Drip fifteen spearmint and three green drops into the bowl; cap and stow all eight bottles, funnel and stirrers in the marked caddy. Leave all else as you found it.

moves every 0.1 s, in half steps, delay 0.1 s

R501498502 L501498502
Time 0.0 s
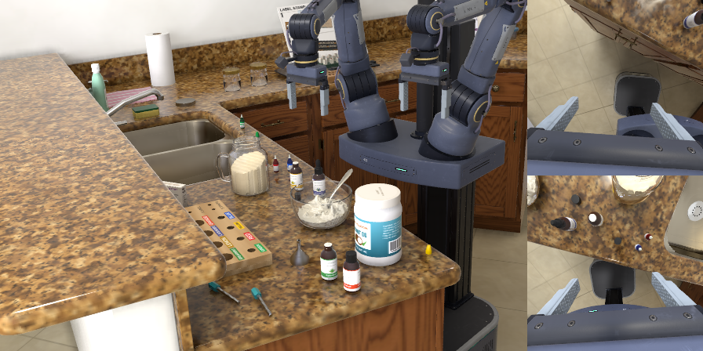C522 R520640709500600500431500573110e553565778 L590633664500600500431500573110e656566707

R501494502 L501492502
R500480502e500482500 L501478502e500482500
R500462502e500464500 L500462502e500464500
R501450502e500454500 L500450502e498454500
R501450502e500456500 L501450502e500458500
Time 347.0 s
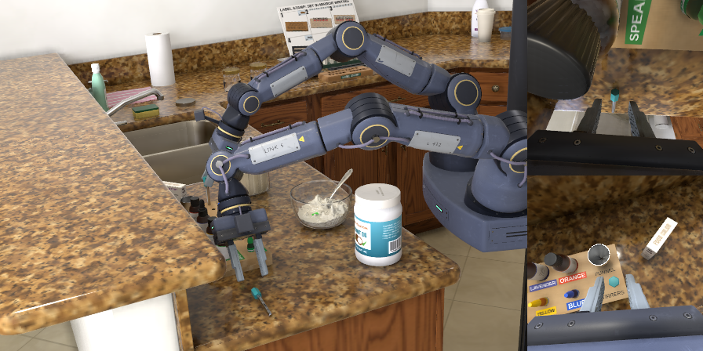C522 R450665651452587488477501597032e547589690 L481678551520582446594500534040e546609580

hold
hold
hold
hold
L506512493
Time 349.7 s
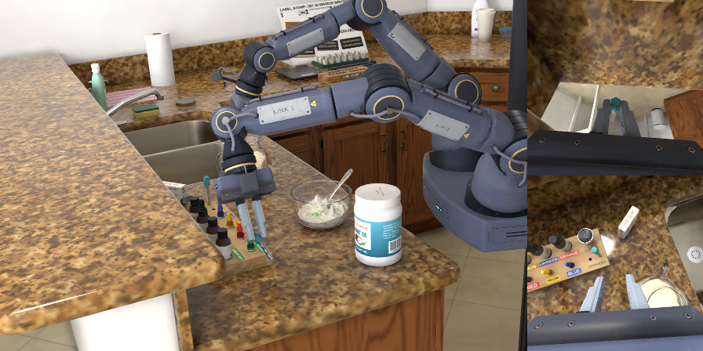C522 R468643667461592493484501599032e560571700 L485652549518586453593501535014e553594577

R591478597502512482500 L486462612549492519500
R589482599502512482500 L469492632550492521500
R587484596502510482500 L460500634552492523500
R590482601502512482500 L452502634552492523500
R592480602501512482500 L449500629550492523500e488522497
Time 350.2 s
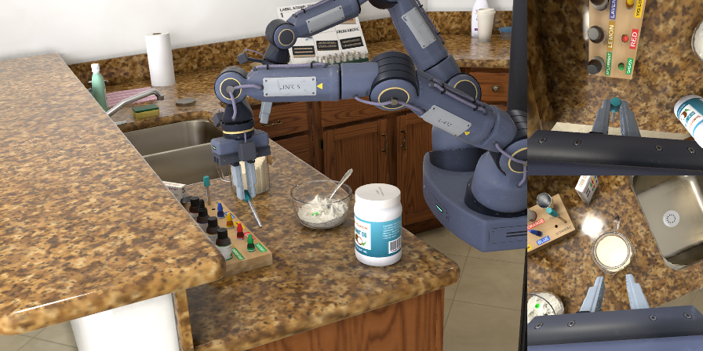C522 R491638692475597498494501600032e577560714 L479644580502600495591500542014e556588576

R594480602501512482500 L446500631549492525500e487522495
R592482602501510482500 L447498629549492527500
R594482602501510482500 L449496629549490527500
R594480602499512481500 L451492630549490527500
R592480602499512481500 L454492633550490529500
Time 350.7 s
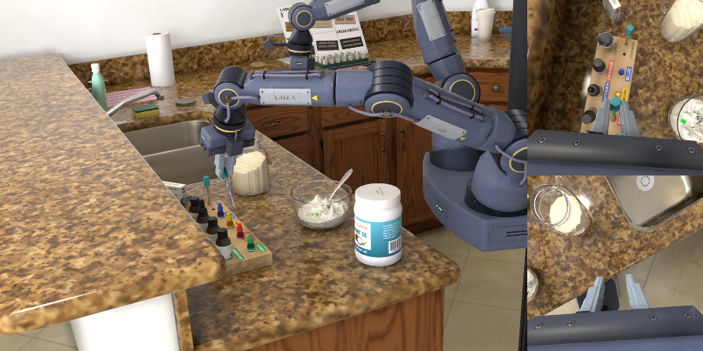C522 R514633718490599500504501600032e595555724 L465643613480591537587500549014e554591576

R583484595501510482500 L458496634550492531500
R553490561501506488500 L464514617545492528500
R521496522 L470536594537492524500
L482558553523494516500
L495566519511498507500
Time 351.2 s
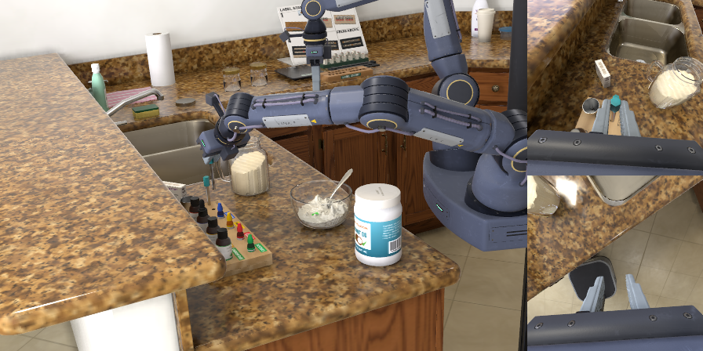C522 R528631734499600500511501599032e605553727 L455647643458564565584500554014e551598574

L502546500
L502518499
hold
hold
L502500499
hold
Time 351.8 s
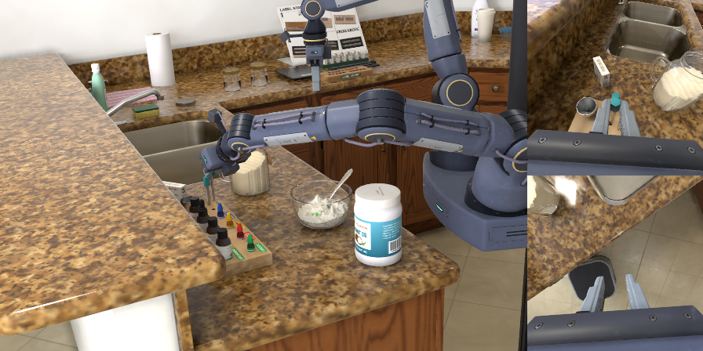C522 R528631734500600500510500599032e604553727 L455655644457562566584500555014e550604572

L501500496
hold
L503500497
hold
hold
L506504493509500506500
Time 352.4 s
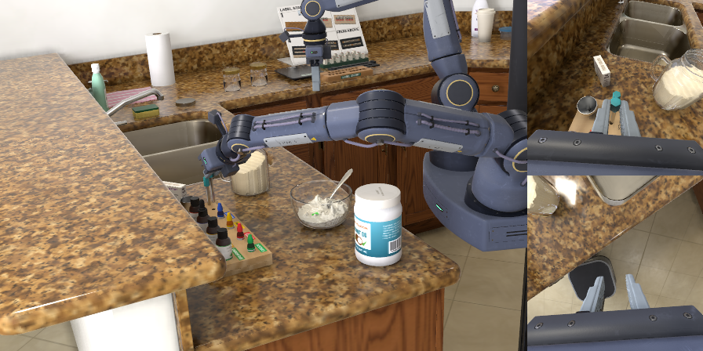C522 R528631734500600500510500599032e604553727 L455655644457562566584500555014e550604572

L510512486519500513500
L513516481525500517500
R501498496 L513512481525500515500
L509504488516500510500
hold
